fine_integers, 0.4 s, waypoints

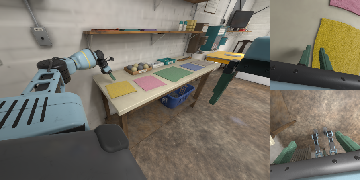R 430 41 1118, 0 0 -100, 0 -100 0, 110. L 440 752 909, 41 -14 -90, -11 -99 10, 24. Camera 191 73 1245, 48 69 -55, 82 -57 0
43000,4054,111776,-31413,15,-12,11000,43961,75186,90876,29460,-1293,6473,2431

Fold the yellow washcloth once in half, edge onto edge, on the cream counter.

43003,4058,111771,-31413,14,-9,11000,45397,74624,87695,29389,-1417,6530,2431
